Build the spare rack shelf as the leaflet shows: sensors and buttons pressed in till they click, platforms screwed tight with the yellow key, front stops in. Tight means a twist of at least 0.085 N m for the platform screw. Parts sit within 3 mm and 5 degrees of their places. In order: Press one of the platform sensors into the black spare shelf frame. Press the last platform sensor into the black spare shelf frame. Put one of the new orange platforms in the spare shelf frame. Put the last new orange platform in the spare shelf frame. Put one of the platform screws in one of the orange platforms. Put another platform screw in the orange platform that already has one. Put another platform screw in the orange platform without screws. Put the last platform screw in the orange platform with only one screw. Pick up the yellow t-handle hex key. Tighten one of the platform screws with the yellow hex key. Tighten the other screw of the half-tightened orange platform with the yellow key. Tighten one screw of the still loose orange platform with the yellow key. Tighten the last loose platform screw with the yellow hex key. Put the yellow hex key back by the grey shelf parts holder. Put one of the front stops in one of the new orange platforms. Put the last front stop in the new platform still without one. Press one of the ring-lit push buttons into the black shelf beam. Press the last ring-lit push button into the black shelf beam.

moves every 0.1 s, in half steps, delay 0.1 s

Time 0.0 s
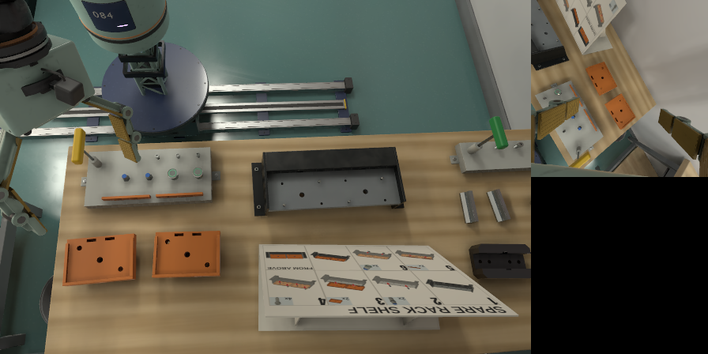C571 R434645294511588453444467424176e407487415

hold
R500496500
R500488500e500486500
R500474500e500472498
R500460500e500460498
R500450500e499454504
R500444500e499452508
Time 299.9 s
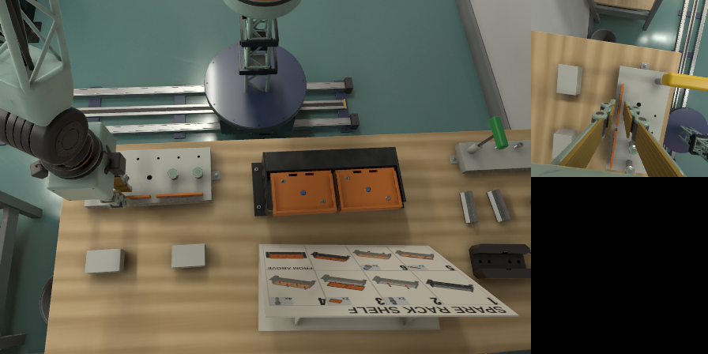C571 R428698308500600500493500600020e453512362

hold
hold
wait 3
R500508502
R500516502500500500503
R500522502
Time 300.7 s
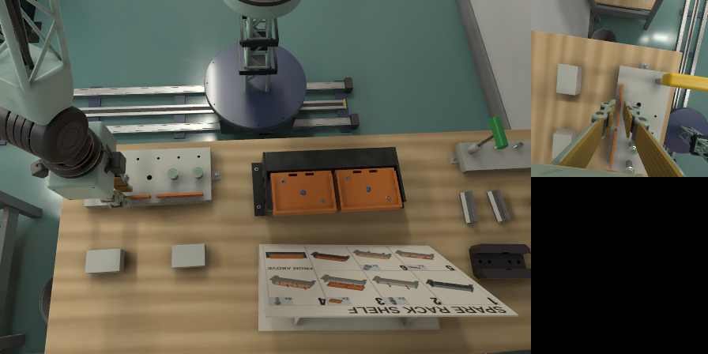C571 R428699308500600500493500600020e452512362

R500520500500500500496
R500512500
R498506498
hold
hold
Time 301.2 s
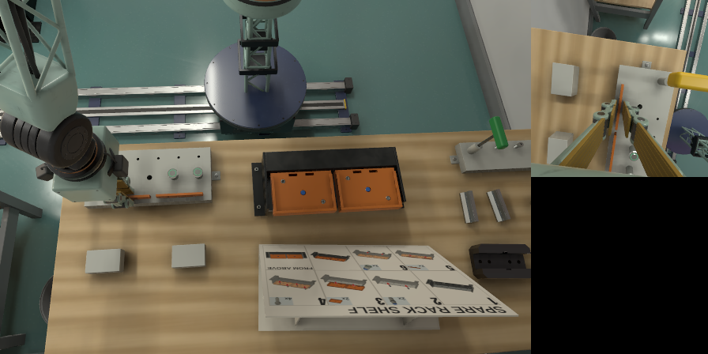C571 R428703308500600500493500600016e452515361

R500500500500500500484
hold
hold
hold
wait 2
R500484500
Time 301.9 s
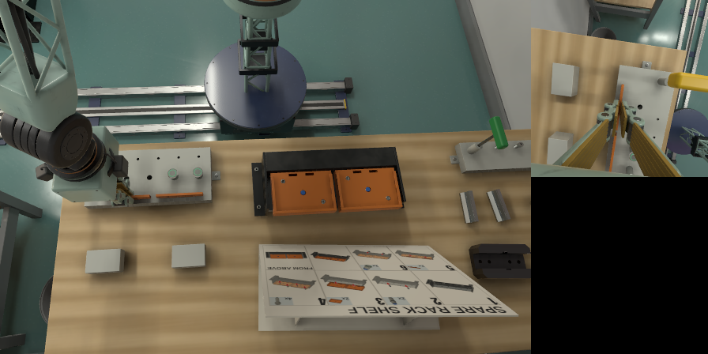C571 R428703308500600500493500600005e452515361

R500466500
R500442500
R506428501
R528422504
R553424508
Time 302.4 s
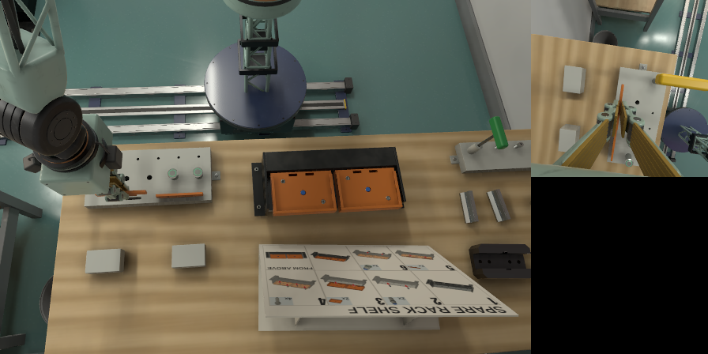C571 R429690308500600499493501600005e454507365

R582444508
R602466511
R610486510
R612492510
R613496512
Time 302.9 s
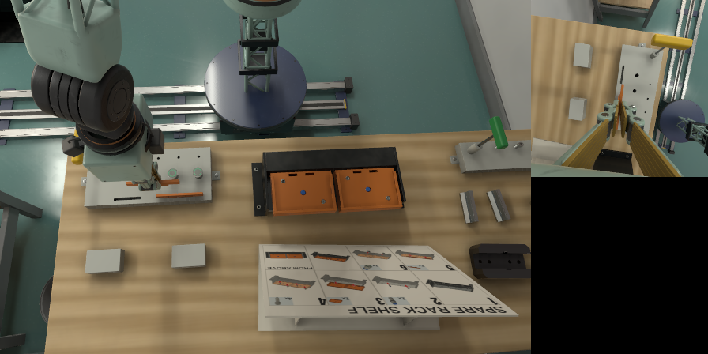C571 R452680311499600499493501600005e469494369

R613498512
R613500512
R613502512
R613500512
R613500512
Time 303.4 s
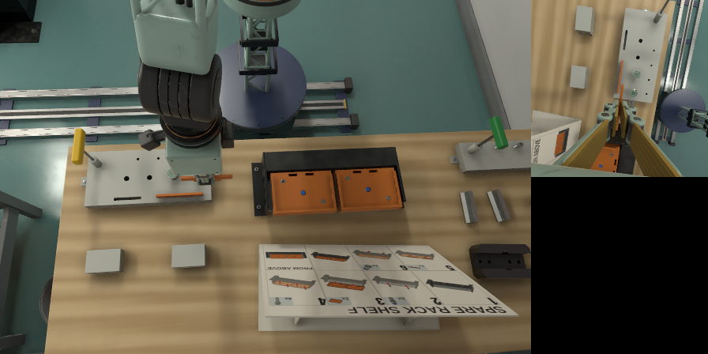C571 R481679314499600499493500600005e488490368

R613500512
R613500512
R612500510
R611502512
R611502512
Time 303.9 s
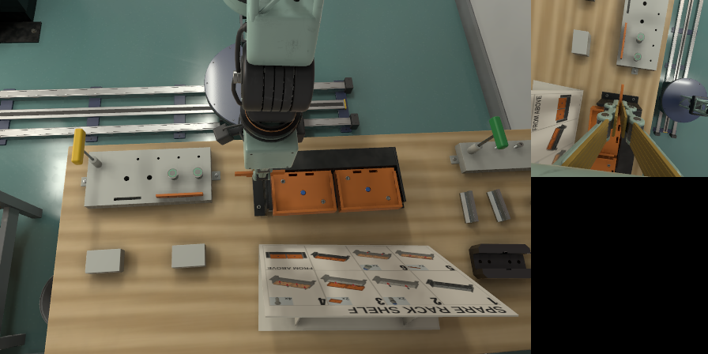C571 R509679317499600499493500600005e508488368

R613502512
R614500510
R614500510
R611500512
R611502512499500496500
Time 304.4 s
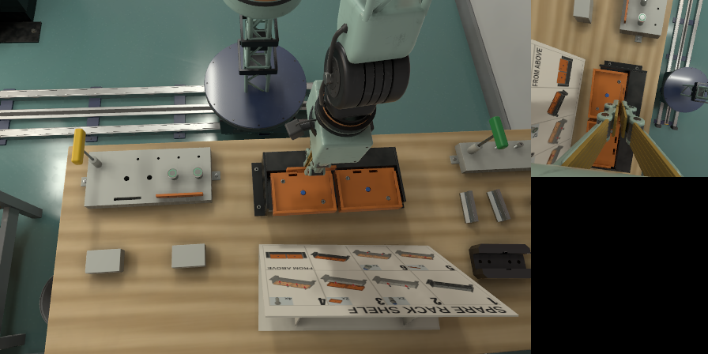C571 R538679320499600500493500600005e529487370

R613504512
R613506512
R605512511
R592520509
R556528504
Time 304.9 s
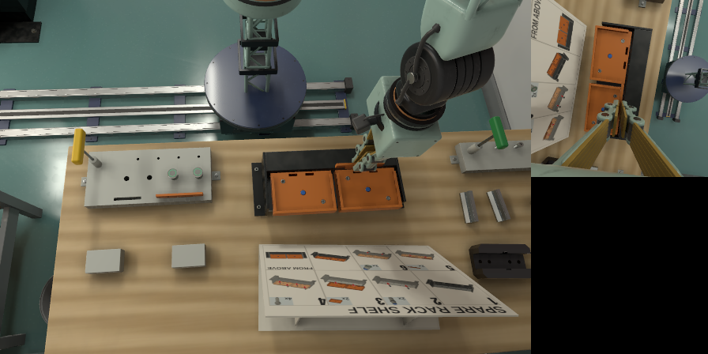C571 R566681324499600499493501600005e548489373

R522532501
R500528500
R496516499
hold
hold
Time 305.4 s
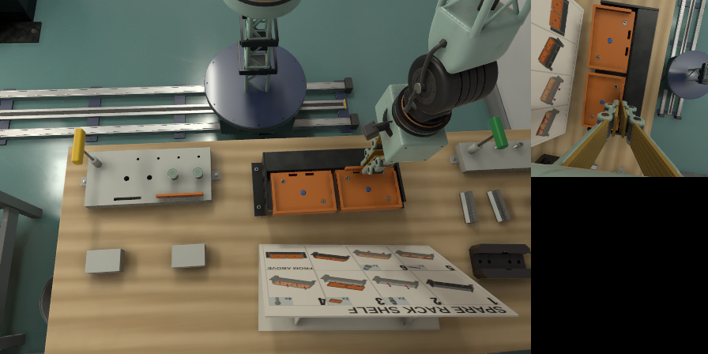C571 R571686324501600499493501600005e553494371

hold
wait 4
R500502500
R500504500502498500500
R500508498504498501500
R500510498
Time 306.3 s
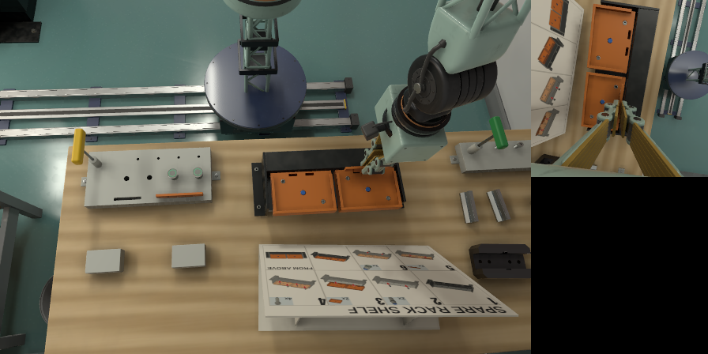C571 R571687324501600499492501600005e553495370

R500512500
R500510500
R500510502
R500510502
R500508502
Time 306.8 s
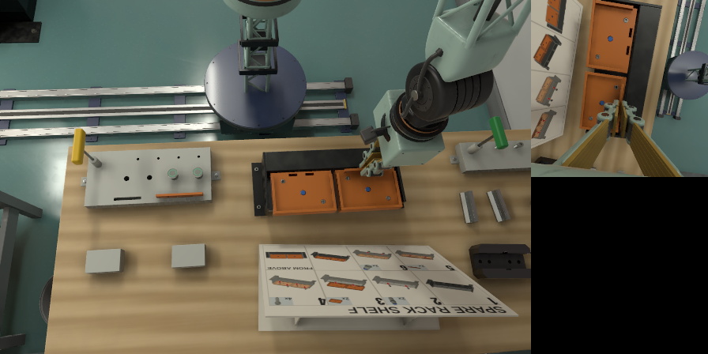C571 R571689324501600500492500600005e554497368

hold
hold
R500502502500500500514
R500502502500500500505
hold
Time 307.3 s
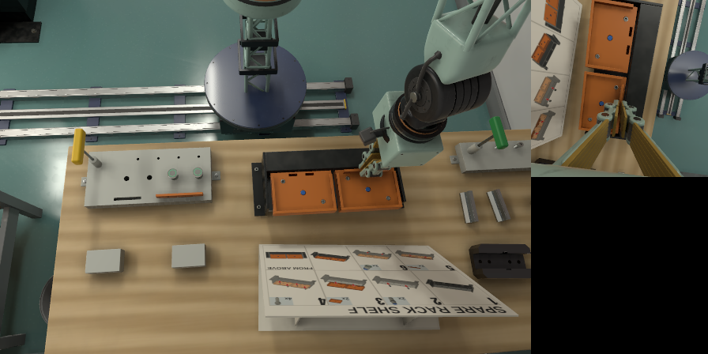C571 R571690324500600500492500600005e554498368

R500500500
R500498498502500500496
hold
R500496500500500500505
R500484500
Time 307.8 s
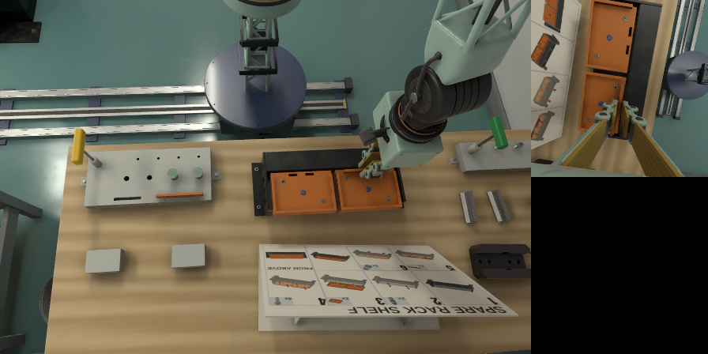C571 R571690324500600501492499600014e554498368

R500472500498500500504
R500466500494504499500
R496466499490510499512
R474472498486516496500
R446480494486522496512
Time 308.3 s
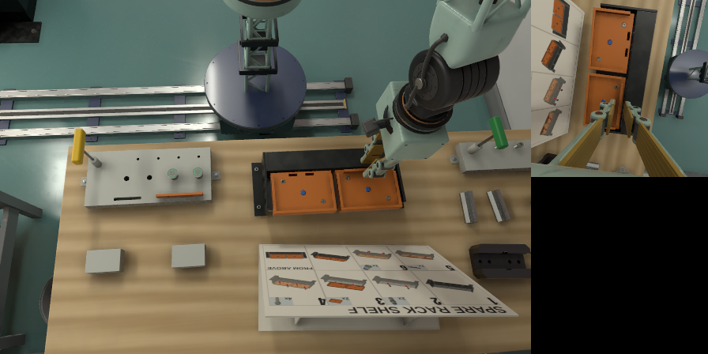C571 R571684324501600497496503600029e553492372

R414490492489528494500
R397492487489532494508
R387496488487536494500
R387498488487536494511
R393498489487536494500
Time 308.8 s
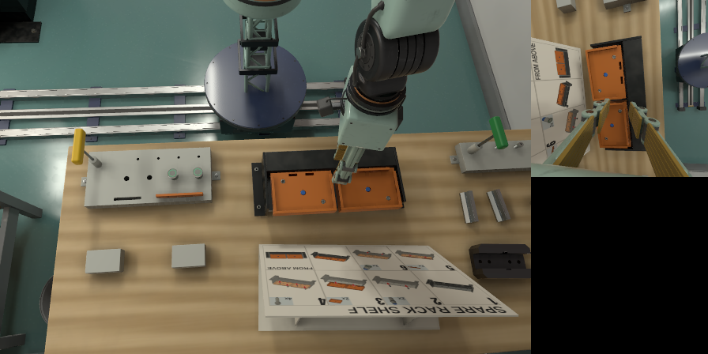C571 R549681321504599484521514597048e537486373

R395498487487534492513
R391498486485536490500
R383498485486538488513
R383498485484540488500
R385500485484542488513
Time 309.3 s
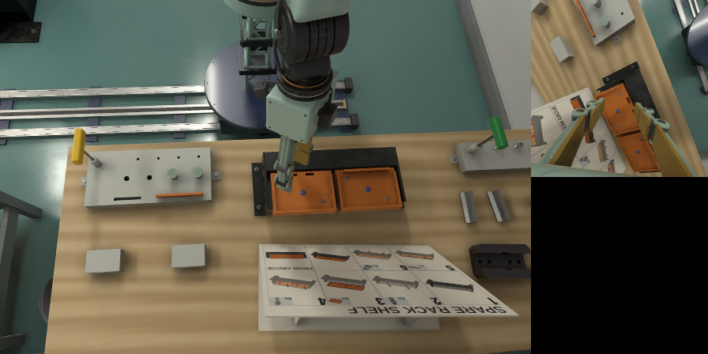C571 R522681318506596471552522582079e516485371

R385500487482542487500
R385500487482542487511
R385500487482540485500
R385500487482540485510
R387504488480538485500
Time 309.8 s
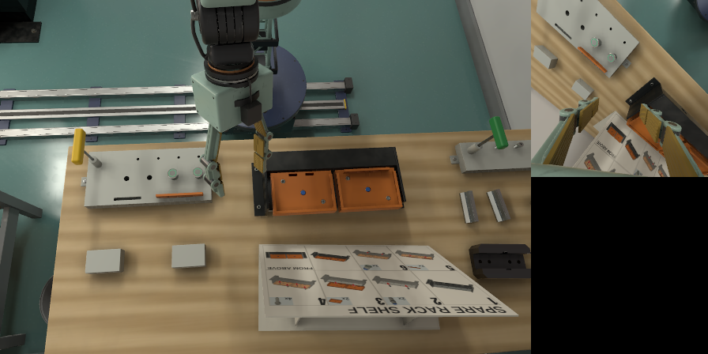C571 R492680315505589456581522554101e491488369

R389506488480538483515
R391516488482536483500
R398528489482534483500
R428546492486528484500
R464564495488522482500
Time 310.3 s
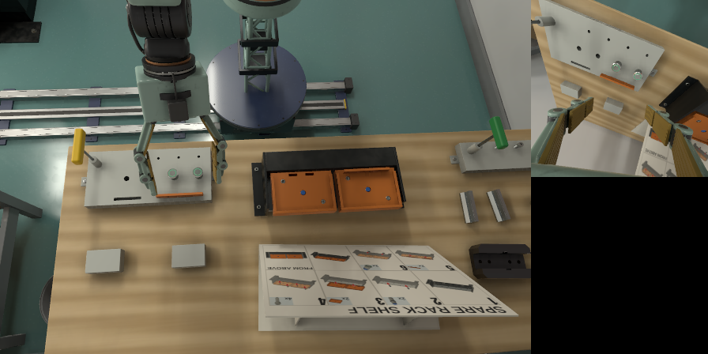C571 R464683312502581442597513522124e465497368

R490564497490516484500
R500554500492514487500
R502534500495510491500
R502516500497504495500
hold
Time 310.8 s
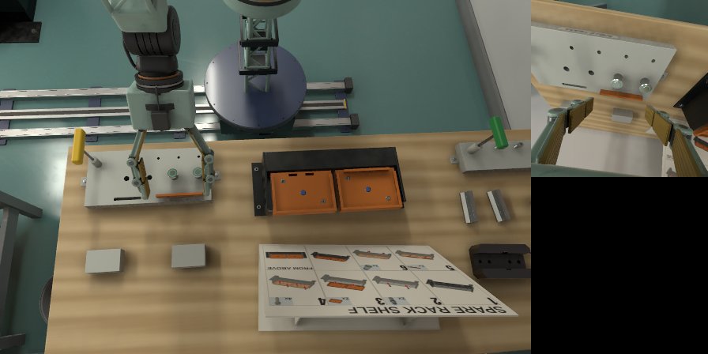C571 R459697311504576436600501507124e454514360

R500500500
R502502500500500500500
hold
R500500500
hold
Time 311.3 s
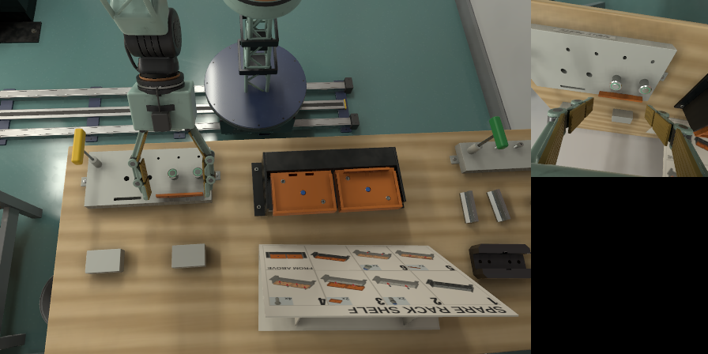C571 R459698311504576435600500507124e453515360

hold
hold
R500508500
R500518500500500500503
R500522500500500500503
R500520500500500500494
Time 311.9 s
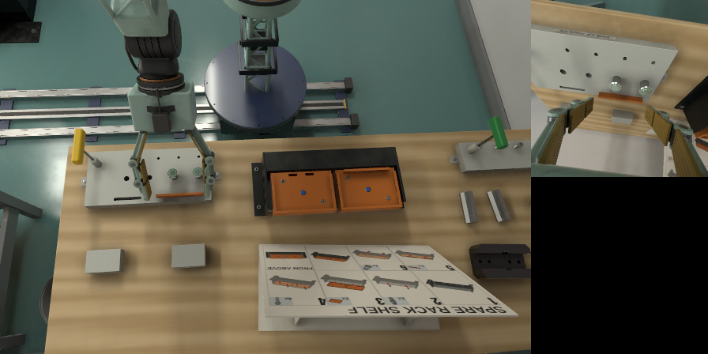C571 R459699311504576435600500507126e453517359

R500514502
hold
R500502500
R500500500
R500502500500500500470
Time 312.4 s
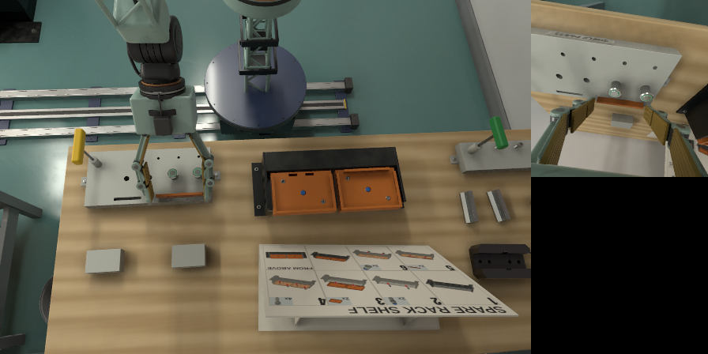C571 R459702311504576435600500507120e452520357

hold
hold
hold
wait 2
R500484500
R500464500
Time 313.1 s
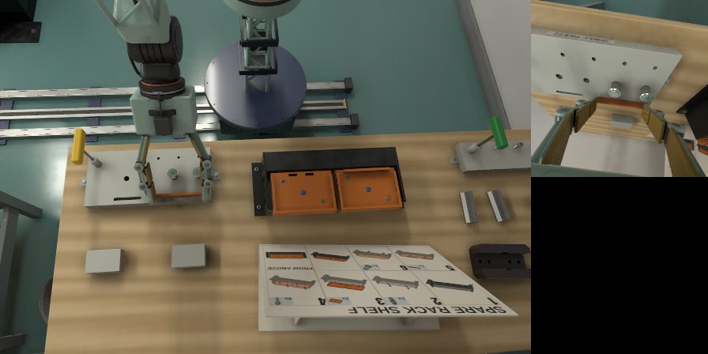C571 R459702311504576435600500507110e452520357

R500440500
R504426501
R522418501
R546418507
R577440509
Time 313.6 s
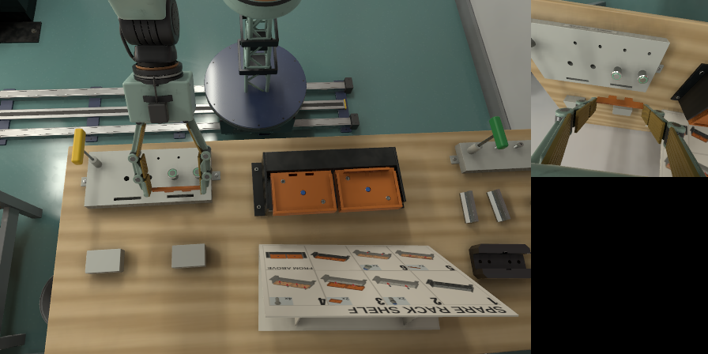C571 R461687311504576435600500507110e457505365

R599466512
R611488514
R613498516
R613502516
R613502514
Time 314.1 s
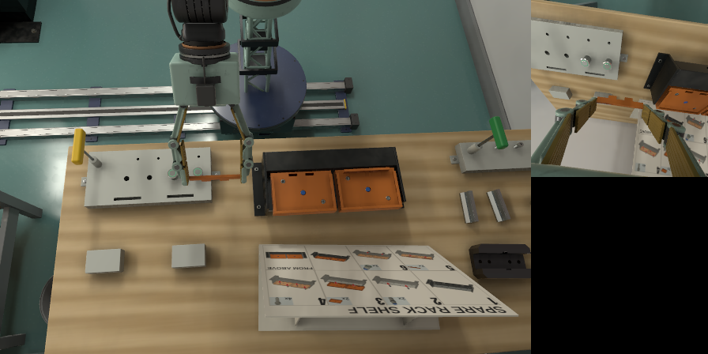C571 R485678315504576435600501506110e480496364

R613502516
R613500516
R613502516
R613504516
R605512515
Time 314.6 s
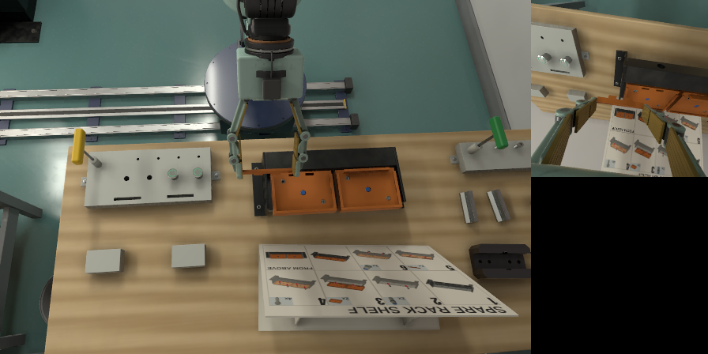C571 R514679319504576435600500506110e510497360

R589520511
R555530508
R520534505
R500526500500498498500
R498514500
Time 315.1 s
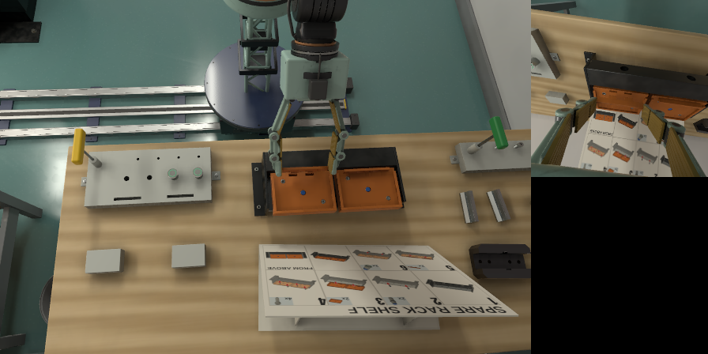C571 R532684322503576435600501506110e533504358

R500504500
hold
hold
hold
hold
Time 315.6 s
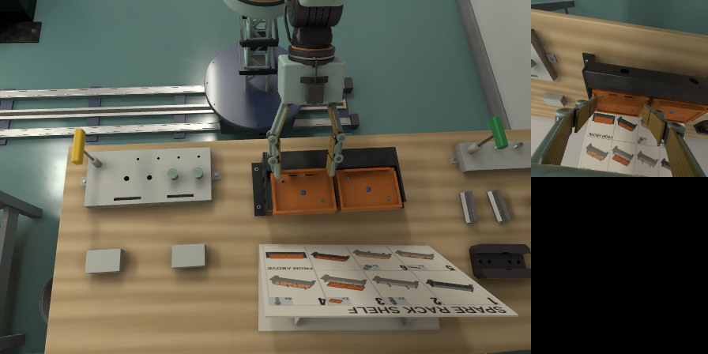C571 R532686322505576435600500507110e531506356

hold
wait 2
R500502500
R498506500
R498508500
R500510500
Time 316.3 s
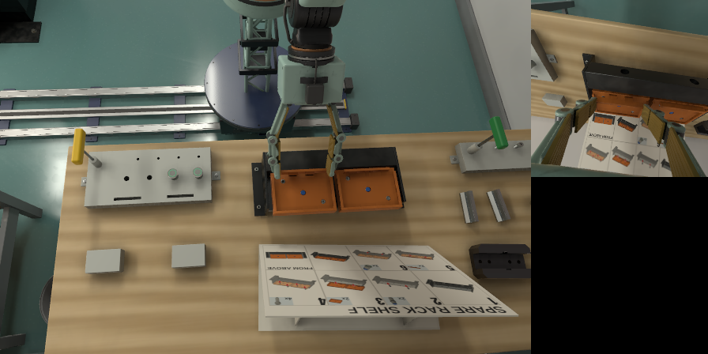C571 R532687322504576435600500507110e531506356

R500510500
R500512500
R500512500
R500510500
hold
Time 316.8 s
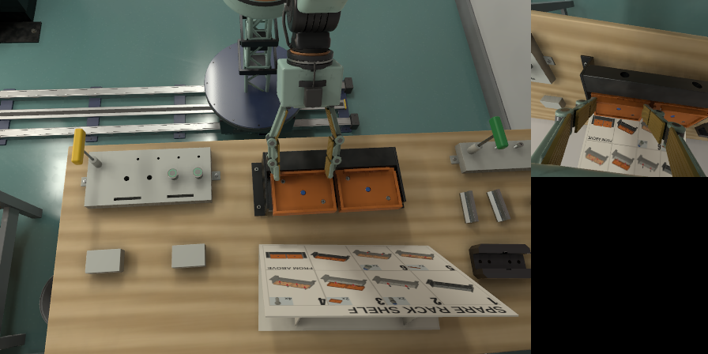C571 R532690322505576435600500507110e532509354

hold
R500502500500500500514
R500502500500500500505
hold
hold
R500498500
